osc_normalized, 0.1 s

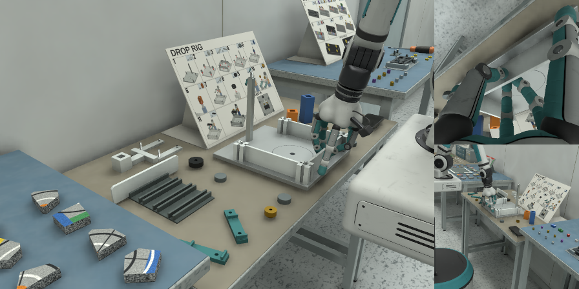R 353 -204 53, 21 -1 -98, 98 1 21, 7, tips 0 -9 144, 98 -32 141, 7 11 148, -7 11 148, -89 -29 145. Base. Camera 36 642 471, 56 -71 -42, -79 -62 0

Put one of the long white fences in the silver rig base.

[0.000, 0.000, 0.000, 0.000, 0.000, 0.000, 0.71, 0.000, -0.041, 0.005, 0.025, -0.006, -0.021, 0.016, 0.017, -0.002, -0.011, 0.017, -0.002, -0.035, -0.012, -0.019, 0.000, 0.000, 0.000]
